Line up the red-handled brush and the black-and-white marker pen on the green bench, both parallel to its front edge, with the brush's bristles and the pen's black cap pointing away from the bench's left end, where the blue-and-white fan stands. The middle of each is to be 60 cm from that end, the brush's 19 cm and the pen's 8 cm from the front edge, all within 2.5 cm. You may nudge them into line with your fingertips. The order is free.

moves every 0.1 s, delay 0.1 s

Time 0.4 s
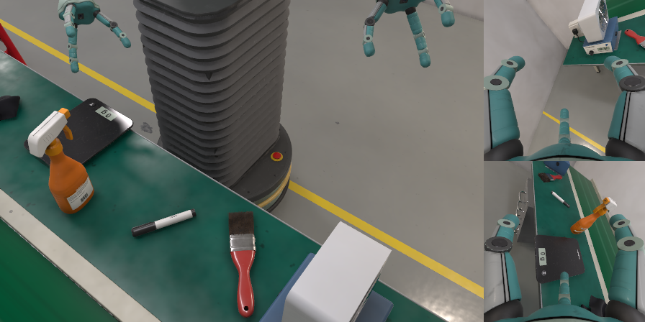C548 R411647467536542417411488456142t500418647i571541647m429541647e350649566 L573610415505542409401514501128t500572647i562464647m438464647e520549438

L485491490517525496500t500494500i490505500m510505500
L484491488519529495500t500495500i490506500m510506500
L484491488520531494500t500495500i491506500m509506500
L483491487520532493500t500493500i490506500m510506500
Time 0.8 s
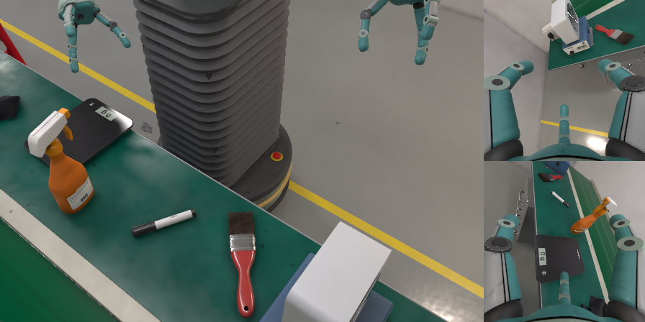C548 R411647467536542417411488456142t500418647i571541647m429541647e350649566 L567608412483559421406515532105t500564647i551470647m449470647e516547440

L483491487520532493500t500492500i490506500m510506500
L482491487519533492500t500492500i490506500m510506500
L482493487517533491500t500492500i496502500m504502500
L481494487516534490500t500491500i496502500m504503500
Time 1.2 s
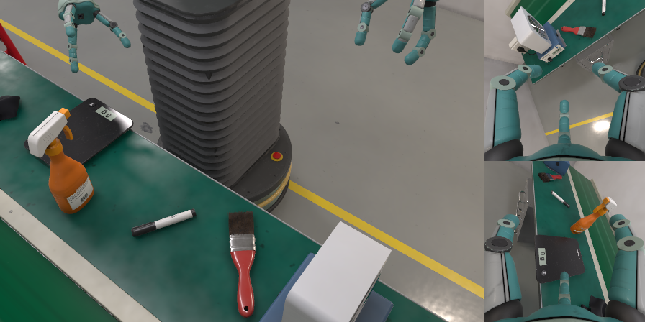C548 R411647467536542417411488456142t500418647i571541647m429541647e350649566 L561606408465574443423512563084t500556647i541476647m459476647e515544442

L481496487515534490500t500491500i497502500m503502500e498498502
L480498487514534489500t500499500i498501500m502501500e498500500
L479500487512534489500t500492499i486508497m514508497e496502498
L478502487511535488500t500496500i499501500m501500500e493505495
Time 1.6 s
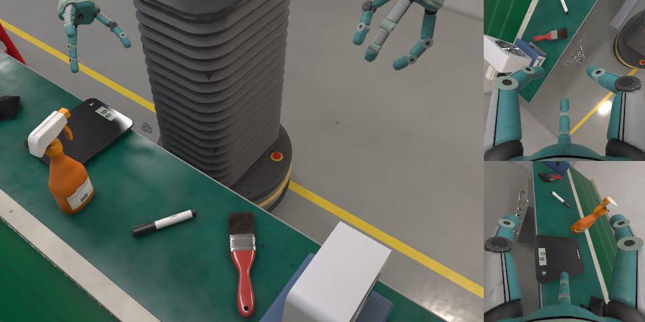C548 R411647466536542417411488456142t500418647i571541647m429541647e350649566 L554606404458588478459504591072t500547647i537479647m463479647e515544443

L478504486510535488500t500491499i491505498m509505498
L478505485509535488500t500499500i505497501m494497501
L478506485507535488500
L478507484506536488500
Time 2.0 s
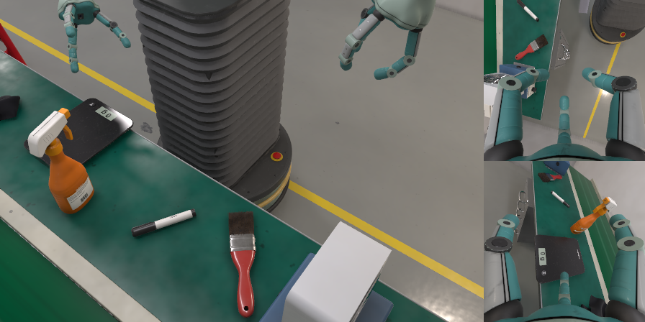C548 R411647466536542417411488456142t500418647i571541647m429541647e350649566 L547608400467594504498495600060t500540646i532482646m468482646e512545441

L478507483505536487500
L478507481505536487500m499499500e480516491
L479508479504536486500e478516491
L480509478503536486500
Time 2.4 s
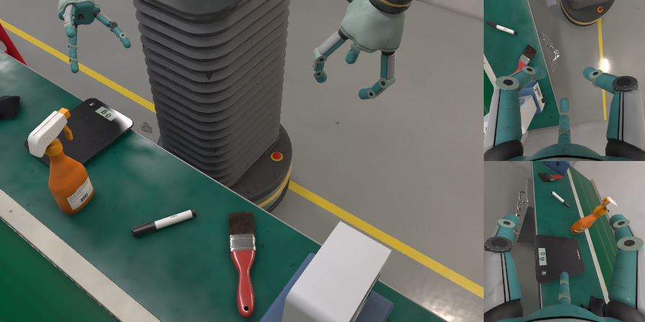C548 R411647466536542417411488456142t500418647i571541647m429541647e350649566 L540611394486597520538486592067t500542647i536480647m464479647e506550438

L480510477502536485500
L480511476502535485500
L480512476502535485500
L481514475502535485500
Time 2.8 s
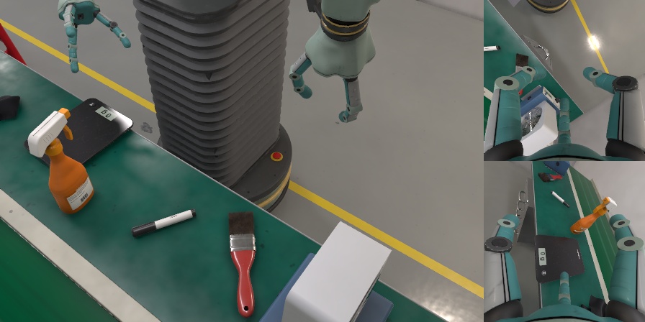C548 R411647467536542417411488456142t500418647i571541647m429541647e350649566 L535614386512596524568474569067t500542647i536480647m464479647e498556436

L481517475502536485500e468522498
L481519475501536485500
L480522474501536485500
L480524475500535485500
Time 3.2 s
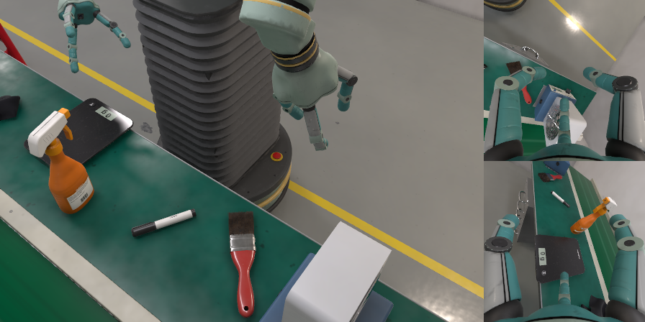C548 R411647467536542417411488456142t500418647i571541647m429541647e350649566 L529620377537592516584460536067t500542647i536480647m464479647e487562435

L480527475500535484500
L480529476499535485500
L480531477498536485500e463521513
L480532478496536485500e464519515
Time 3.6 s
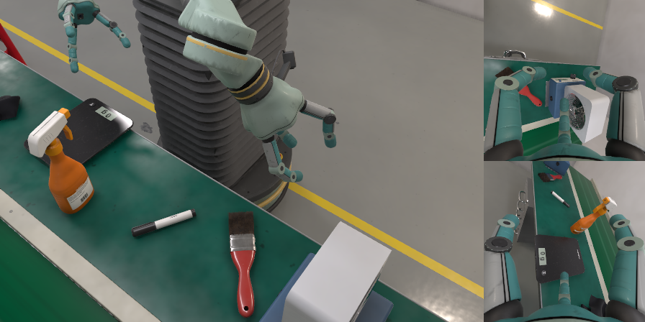C548 R411647467536542417411488456142t500418647i571541647m429541647e350649566 L523629367555583497583445502067t500542647i536480647m464479647e474570437

L479533480495536485500
L479532482494536486500
L478530485493536486500
L478527488492536487500
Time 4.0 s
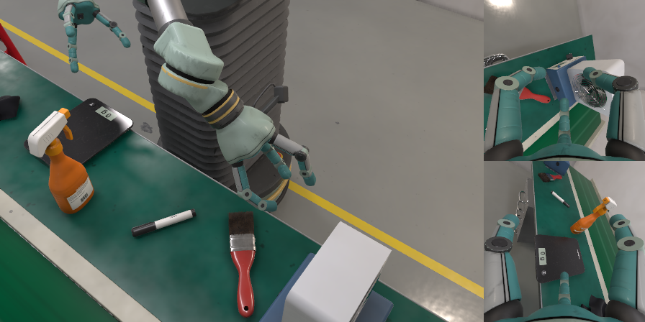C548 R411647467536542417411488456142t500418647i571541647m429541647e350649566 L516640360561573469568431473067t500542647i536480647m464479647e463576442

L477524491492536487500
L476520493492536488500
L474517496493537488500
L472515498493538490500
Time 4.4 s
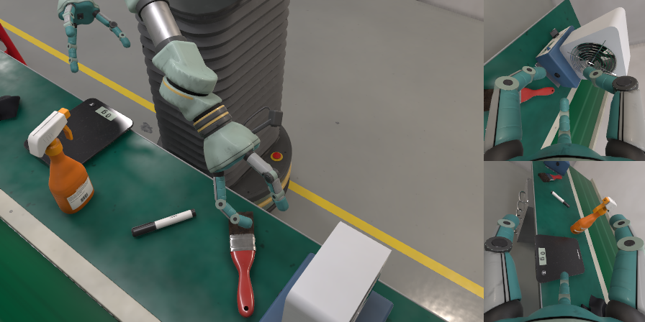C548 R411647467536542417411488456142t500418647i571541647m429541647e350649566 L508648356552560439542420457067t500542647i536480647m464479647e454579448

L470514501495538491500
L467513505496538492500e502497499
L465513509498539493500e505497496
L462514513500539494500e509495493
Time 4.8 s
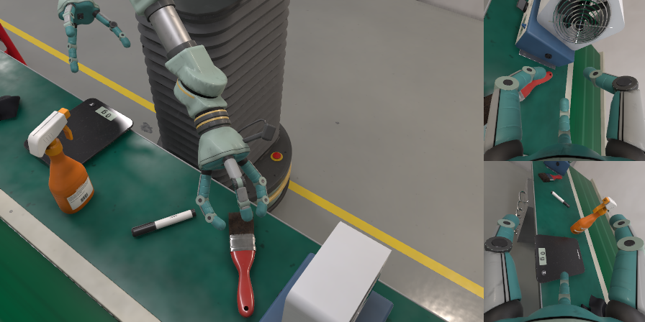C548 R411647467536542417411488456142t500418647i571541647m429541647e350649566 L499653355531552421516415450067t500542647i536480647m464479647e453578450

L462515516502539495500e514493489
L463515519504539495500e515494488
L466516521505539495500e512500488
L469516523507539495500e507508490
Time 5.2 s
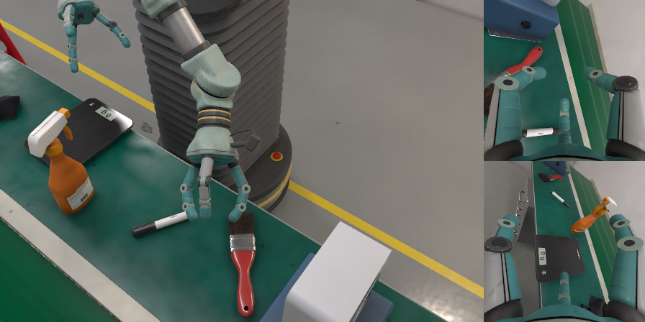C548 R411647467536542417411488456142t500418647i571541647m429541647e350649566 L484658360494553415483416448067t500542647i536480647m464479647e456576448

L471518525508538495500e508511488
L473519525509538496500e506515488
L473520525510538497500e508517486
L474521523510538498500e511516484
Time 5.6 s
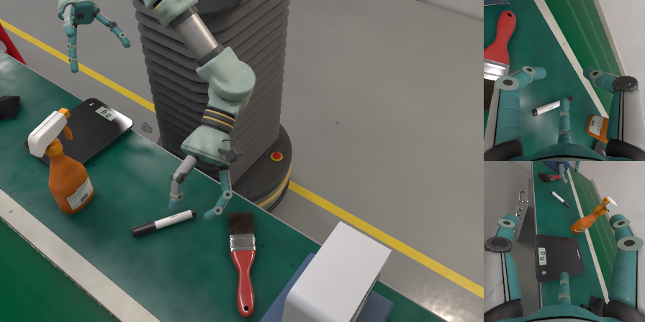C548 R411647467536542417411488456142t500418647i571541647m429541647e350649566 L473665368463561430457422455067t500542647i536480647m464479647e459578445

L476520521510535499500e511519484
L477519518511532499500e508522486
L480517514510527499500e505522489
L483514511509522499500e505518491
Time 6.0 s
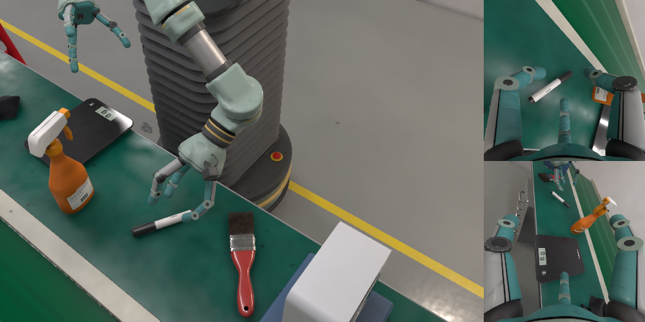C548 R411646467536542417411488456142t500418647i571541647m429541647e350649566 L464672376441569457440428466067t500542647i536480647m464479647e462584440

L489510508506515499500
hold
hold
L500499501
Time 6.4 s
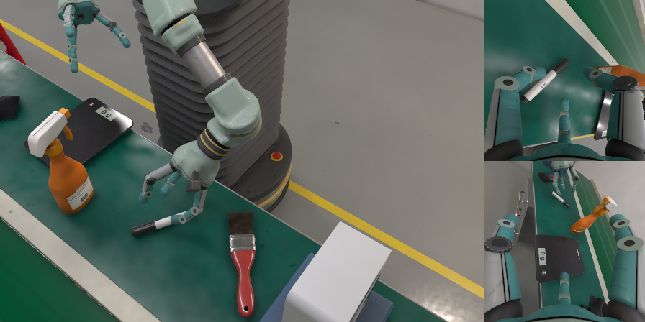C548 R411647467536542417411488456142t500418647i571541647m429541647e350649566 L460676378436572472434431472067t500542647i536480647m464479647e463589437

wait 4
L501498501
L501497501
hold
hold
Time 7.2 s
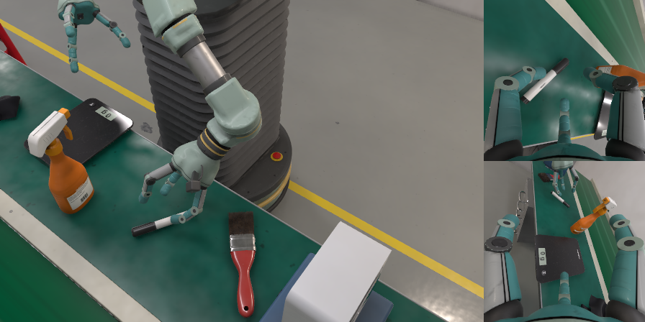C548 R411647467536542417411488456142t500418647i571541647m429541647e350649566 L460676378436572472434431472067t500542647i536480647m464479647e463589437

hold
L500500500t500499500i499500500m501500500
L497504498t500491500i492505500m508505500
L493510496t500497499i495503499m505503499
L491517495501500501500t500486497i483510495m517510495
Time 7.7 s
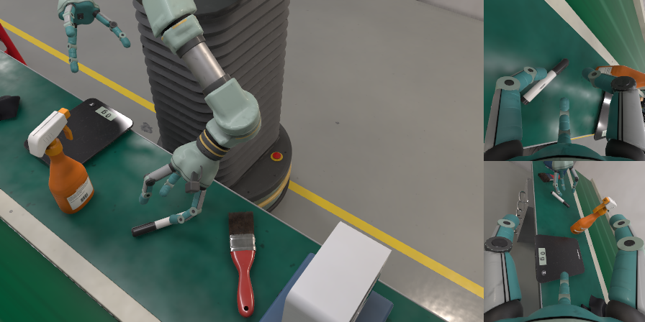C548 R411647467536542417411488456142t500418647i571541647m429541647e350649566 L459676378436572472434431472059t500537647i532481647m467481647e463589437

L491522495t500495500i496502500m504502500e496527498
L494524496t500497501i498501501m502501501e495530499
L495522497t500499501i498501501m501501501e494528501
L497517499t500487496i483510494m517510494e497522500
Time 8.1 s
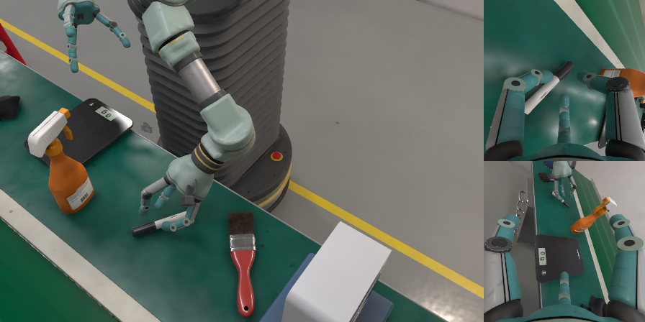C548 R411647467536542417411488456142t500418647i571541647m429541647e350649566 L456684376436572473434430471044t500531646i525485646m474485646e462596437

L499513500t500496499i496502499m504502499
L500508500t500503501i505497502m496497502
hold
hold
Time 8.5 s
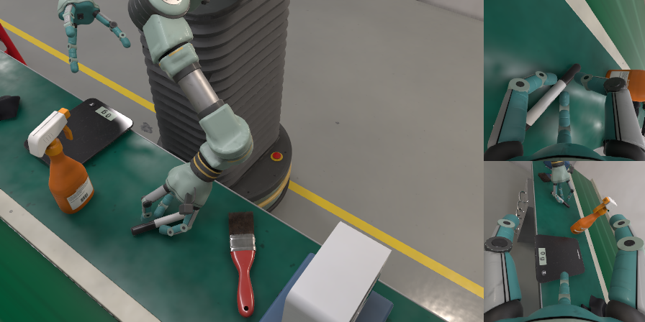C548 R411647467536542417411488456142t500418647i571541647m429541647e349649566 L455688376436572473434430471036t500528646i521488645m478487645e462602436

Lm496498501
Li504497501
Lm496498501
Li505497501m496497501
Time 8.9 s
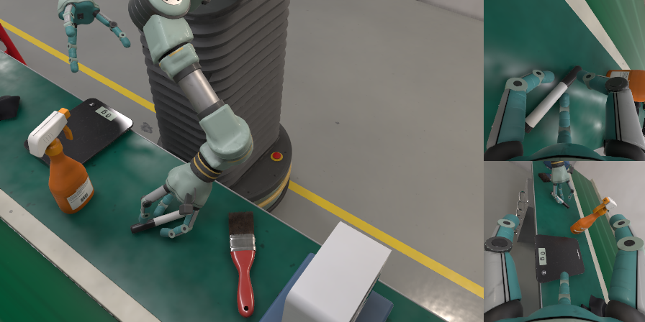C548 R411646467536542416411488456142t500418647i571541647m429541647e349649566 L455688376436572473434430471040t500530646i524487646m476486646e462602436

L501501501t500496500i497501501m503501501
L501503501
L502504502t500495500
Lt500496500i495501500m505501500
L501503502t500496500i494501500m506501500
L501503501t500496500
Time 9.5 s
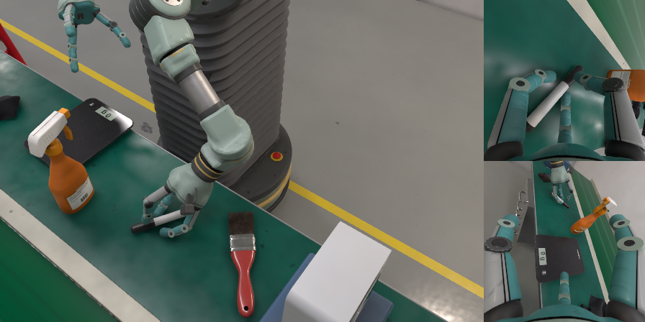C548 R411646467536542416411488456142t500418647i571541647m429541647e350649566 L456689376436572473434430471033t500525646i522490647m477490647e462602436

L502503501t500496500i495500500m506500500
L502503501t500496500i495500500m505500500
L502503502t500496500i495500500m505500500
Lt500496500i495500500m505500500
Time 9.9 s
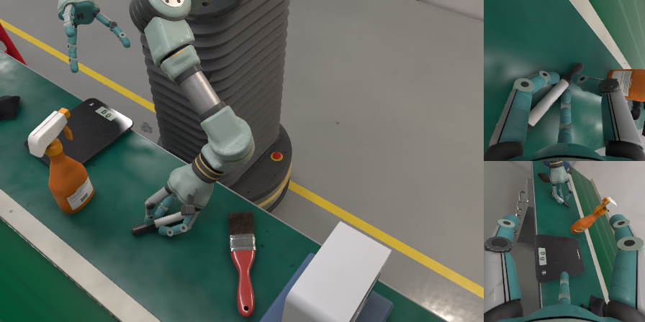C548 R411647467536542417411488456142t500418647i571541647m429541647e349649566 L456689376436572473434430471022t500520646i517493646m483493646e462603436

L502502502t500496500i495500500m505500500
Lt500499500i499497500m502497500
L501499501t500497498i495500498m505499498
L501495501t500494497i490502496m509502496
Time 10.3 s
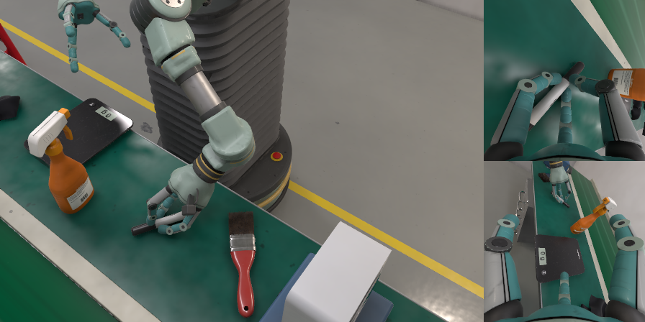C548 R411646467536542416411488456142t500418647i571541647m429541647e349649566 L456690376436572473434430472017t500517647i515495647m485495647e462603436

L501488501t500492496i488504494m512503494
L501481501i488504494m511504494
L501478501t500496498m512505494
L501478501t500499500i488504494
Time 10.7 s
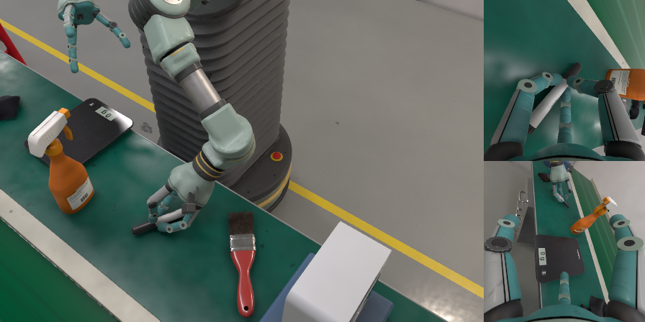C548 R411647467536542417411488456142t500418647i571541647m429541647e350649566 L457687376436572473434430471012t500512644i514495646m486495646e462601436

L501484501i488503494m512504494
L501489500
Lm513503494
hold
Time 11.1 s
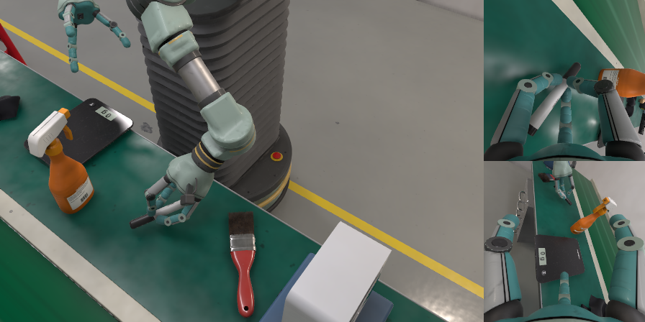C548 R411646467536542417411488456142t500418647i571541647m429541647e350649566 L457682376436572473434430471012t500512644i514495646m486495646e461596437

Li487502494
Lm513502494
hold
L502498501500503500500
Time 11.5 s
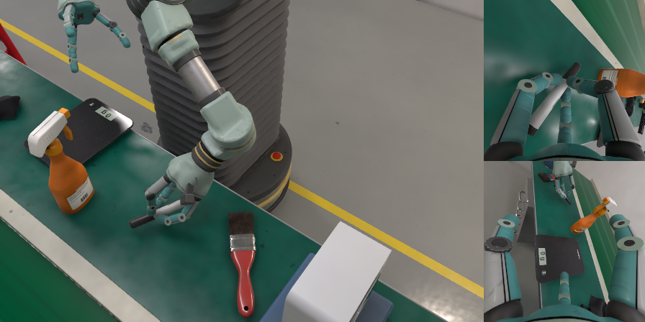C548 R411647467536542417411488456142t500418647i571541647m429541647e349649566 L457681376436572473434430471011t500512644i513495646m486495646e462596437

L503498501500507500500i488502495m512502495
L505498502500511500500i488501495
L507498502500514500500i487501494m513502494
L508497503500517500500i486502494
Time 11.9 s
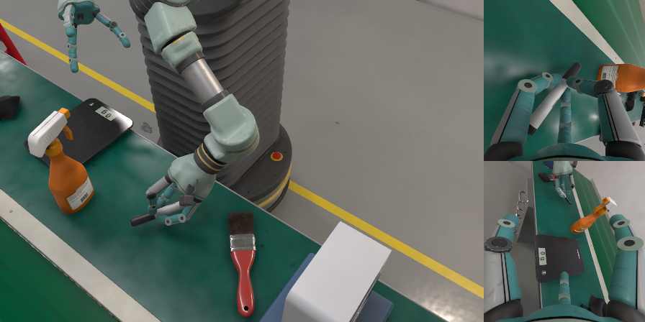C548 R411647467536542417411488456142t500418647i571541647m429541647e349649566 L457681377434572478432430477012t500512644i513495646m486495646e463596436

L510498504500519500500t500501500i487502494m513502494
L511498505500521500500
L513499506500522500500m513501494
L514500506500523500500i487501494
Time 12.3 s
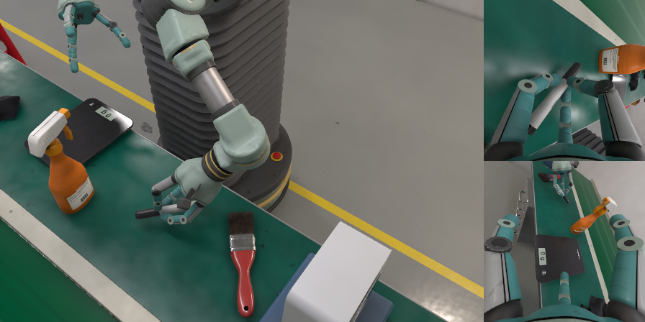C548 R411647467536542417411488456142t500418647i571541647m429541647e349649566 L460681378431572491429431490012t500513644i513495646m486495646e469598432

L514501506500523500500
L514502507500523500500
L514503507500523500500t500500501
L514504507499523500500t500497499i489504495m511504495
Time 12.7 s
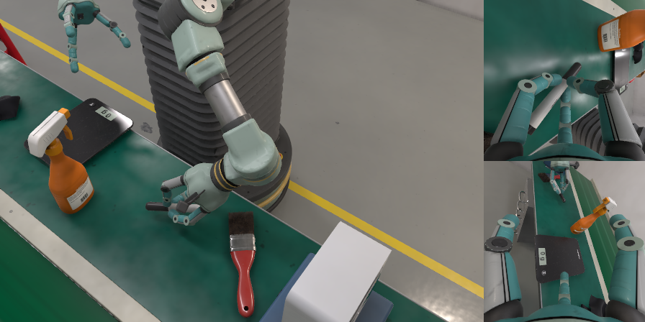C548 R411647467536542417411488456142t500418647i571541647m429541647e349649566 L465682380432572512429431511012t500513644i513494646m486494646e477601427

L514505507499523500500
L515506506500522500500
L514507505500521500500
L512508505500519500500
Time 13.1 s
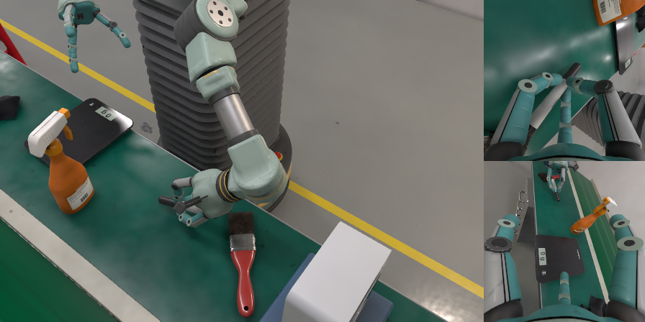C548 R411647467536542417411488456142t500418647i571541647m429541647e349649566 L469684383437572529434431529011t500512644i514495646m486495646e483606424

L510507504500516500500
L509507503500514500500i489503495m512503495
L508506503500511500500
L508507503500507500500e511518499
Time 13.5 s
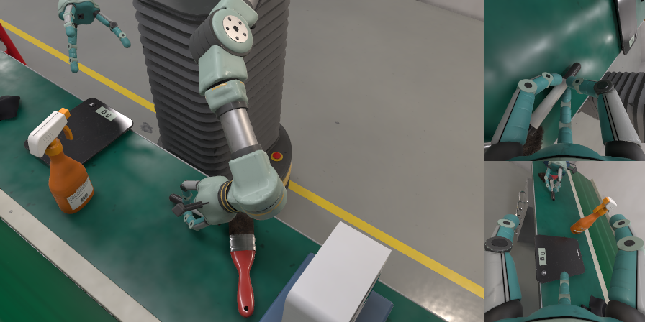C548 R411647467536542417411488456142t500418647i571541647m429541647e349649566 L473687384444572540441431541011t500512644i514495646m486495646e490612422

L507506503t500497499i490503495m510503495e507515499
L506506503i491501496e505513499
Le503509500
L503503502500500500500m509499497
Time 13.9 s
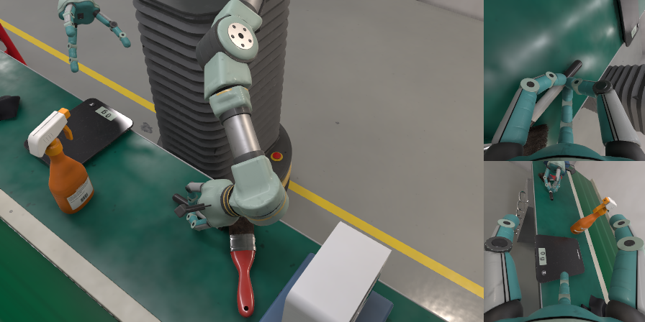C548 R411646467536542416411488456142t500418647i571541647m429541647e350649566 L475688384445572542443431544005t500510643i512502643m489500644e492616421

hold
hold
L501499501500500500500
hold
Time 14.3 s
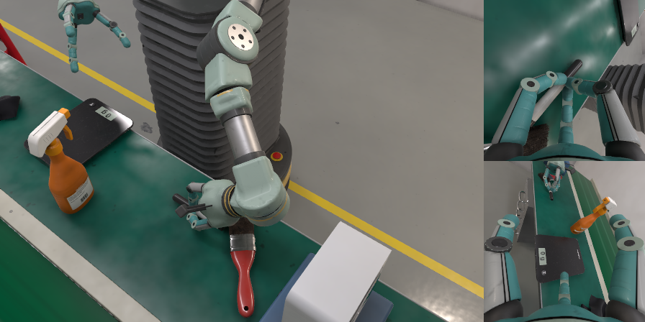C548 R411647467536542416411488456142t500418647i571541647m429541647e350649566 L475688384445572543443430544006t500510643i512503643m489500644e493617421

hold
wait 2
Lt500501500i492496498m507498498
Lt500504502i497493501m502495501
Lt500504502
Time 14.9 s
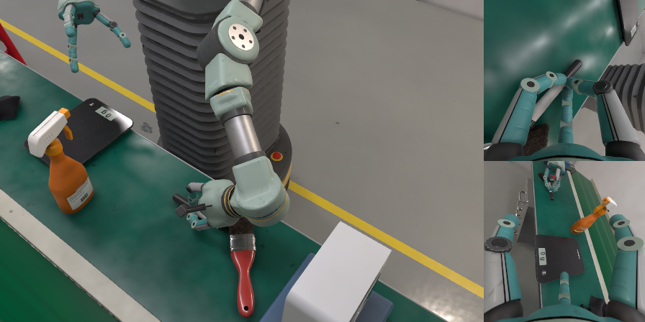C548 R411647467536542417411488456142t500418647i571541647m429541647e350649566 L475688384445572543444430544006t500510644i512502643m489500644e493616421

Lt500501501i494495500m505497499
Lt500496498i490498497m509500496
hold
hold
hold
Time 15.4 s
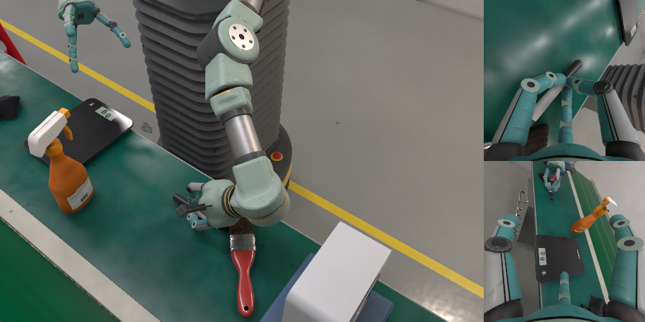C548 R411647467536542417411488456142t500418647i571541647m429541647e350649566 L475688384445572543444430544006t500511644i512501644m488498645e493616421

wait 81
L501499502t500501500i494500497m507500496
L501496502t500511502i505494501m496494500
L501485501500499500500t500524503i519485503m482486502
L502475499500497500500t500530503i526481503m475482503
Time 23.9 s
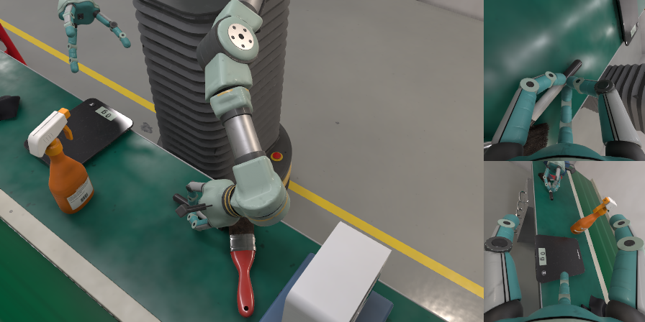C548 R411647467536542417411488456142t500418647i571541647m429541647e350649566 L475688384445572543443430544011t500516645i513499644m488496644e493616421

L503471498500491500500i520483502m479485502
L505474497500485500500i511489500m488491500
L506479496500480500500
L507483495500477500500
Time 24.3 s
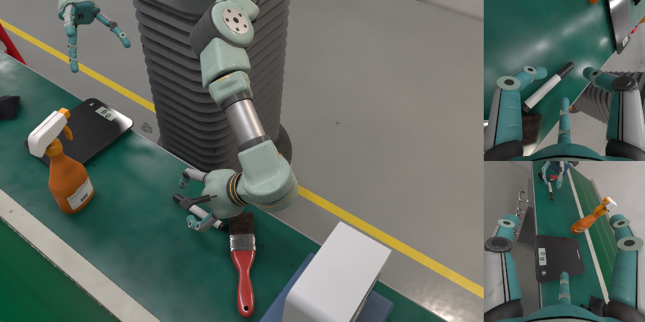C548 R411646467536542417411488456142t500418647i571541647m429541647e350649566 L476680383440572536439430538066t500542647i536480647m465480647e490609422

L508485494500476500500
L508486493500476500500
L509487492500476500500
L510489491500476500500
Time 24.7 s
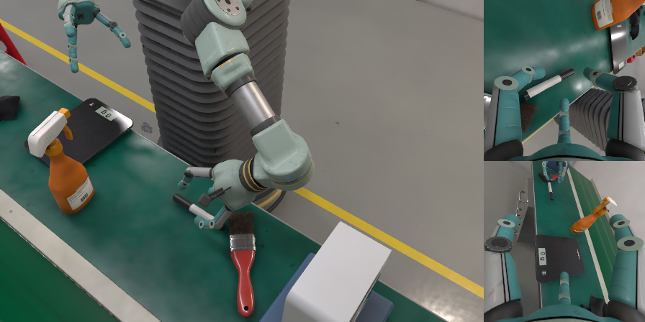C548 R411647467536542417411488456142t500418647i571541647m429541647e350649566 L478675380433572519431430520068t500542647i537479647m464479647e487601423

L510490490500476500500
L510492490500476500500
L511492489500476500500
L512493488500475500500
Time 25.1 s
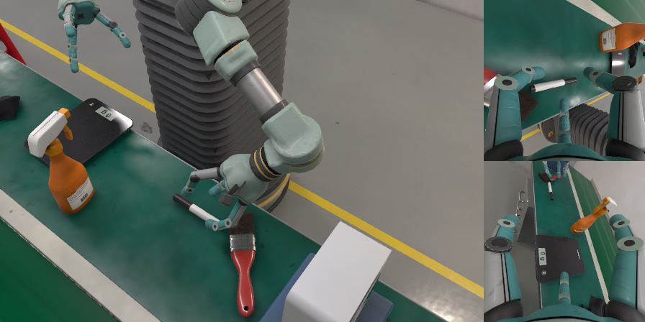C548 R411647467536542417411488456142t500418647i571541647m429541647e350649566 L481672375430571500429430500068t500542647i537479647m464479647e485596424

L512494488500475500500
L512495488499475500500
L512496488499476500500
L512497487500476500500
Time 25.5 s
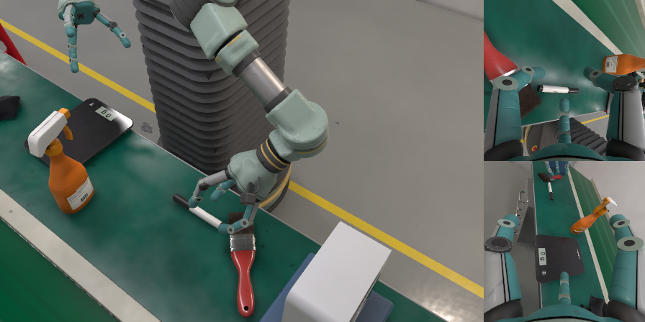C548 R411647467536542417411488456142t500418647i571541647m429541647e350649566 L485671371433571480432430480068t500542647i537479647m464479647e483593425

L512497487500476500500
L511498487500476500500
L511498487500476500500
L510499487500476500500
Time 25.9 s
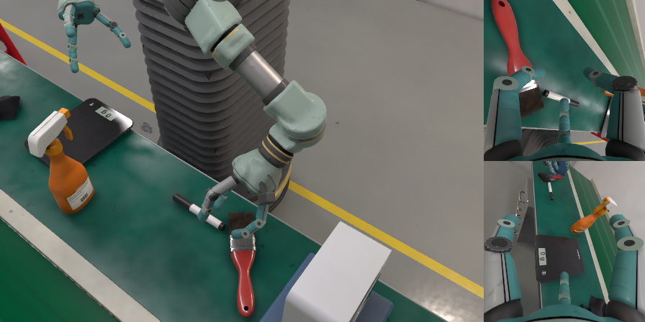C548 R411647467536542417411488456142t500418647i571541647m429541647e350649566 L489671365441571463440430462068t500542647i537479647m464479647e480592427

L510499487499475500500
L510500488499475500500
L510501489499475500500
L509501489500476500500
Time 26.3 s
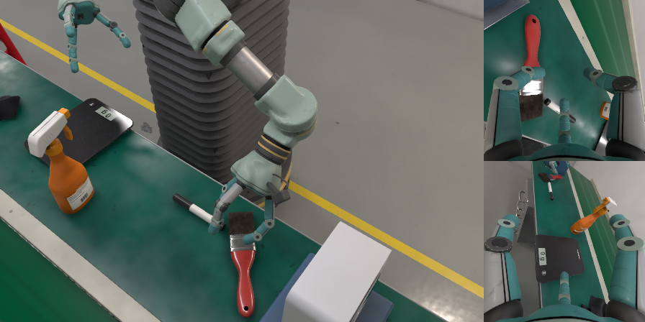C548 R411647467536542417411488456142t500418647i571541647m429541647e350649566 L493671360454571447453430447068t500542647i537479647m464479647e475591429

L508502490500476500500
L508503490500476500500e477513512
L507504491500475500500e476514513
L506504491499475500500
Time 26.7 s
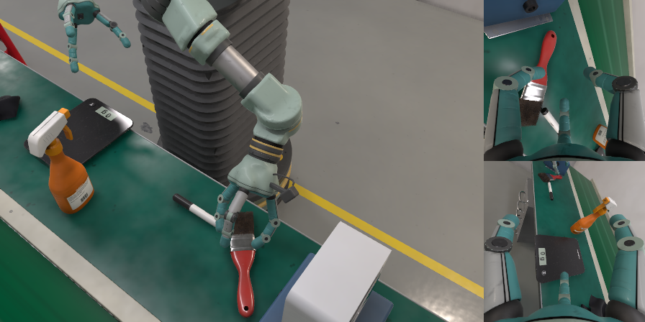C548 R411647467536542417411488456142t500418647i571541647m429541647e350649566 L496672356470571437469430436068t500542647i537479647m464479647e469593432

L505505492499475500500
L505506493499476500500
L504507494500477500500
L502507495500479500500
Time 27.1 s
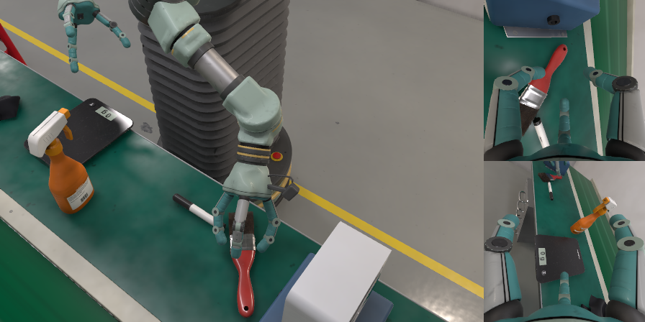C548 R411647467536542417411488456142t500418647i571541647m429541647e350649566 L498674353488571430489429430068t500542647i537479647m464479647e462597436

L501508497500482500500
L501508498499486499500
L501505499499491499500
hold
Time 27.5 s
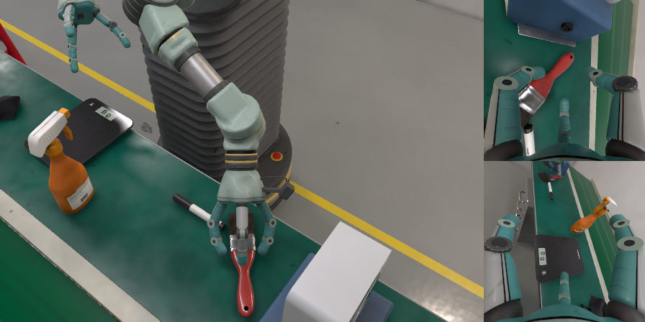C548 R411647467536542417411488456142t500418647i571541647m429541647e350649566 L499677352501571429502429429068t500542647i537479647m464479647e458600439

hold
hold
hold
L502506495501500501500t500491500i493504500m507504500
L502514488t500498500i498501500m502501500
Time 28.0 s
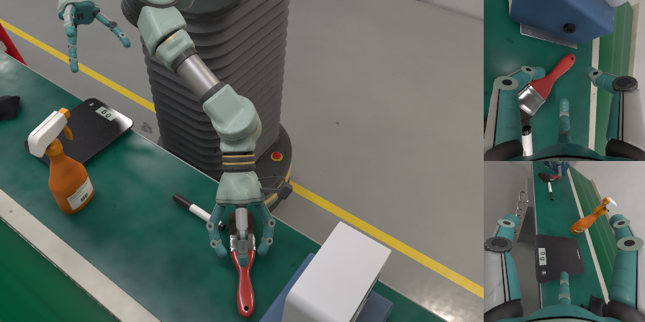C548 R411647467536542417411488456142t500418647i571541647m429541647e350649566 L499678351505570429504429430068t500542647i537479647m464479647e457601440

L503522486t500494499i493504499m507504499
L502526487500501500500t500494500i496503500m504503500
L502524491t500495500
L501520495t500496500i496502500m504502500
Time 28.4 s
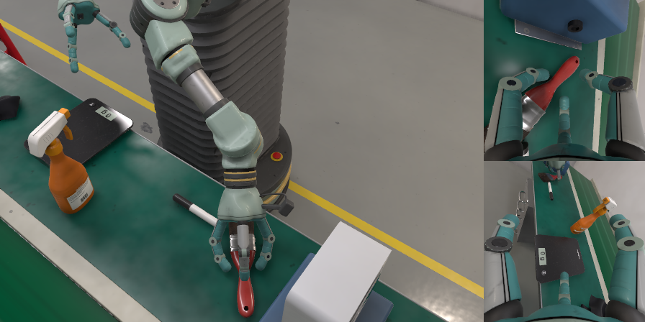C548 R411647467536542417411488456142t500418647i571541647m429541647e350649566 L500685347504571430504430429052t500534647i530483646m470483646e461605437

Lt500498499i497502499m503502499
Lt500494498i493503498m507503498
L501504500t500491497i489504497m511504497
Lt500492498m511504497
